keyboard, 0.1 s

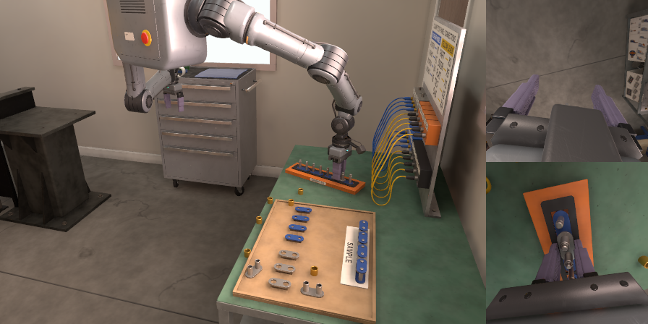R 353 658 1326, 0 100 0, -65 0 -76, 27. L -360 531 1882, 0 100 0, 73 0 -68, 94. Base. Camera 1539, -1 41 91, 100 2 0

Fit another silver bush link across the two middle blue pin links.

R> r6
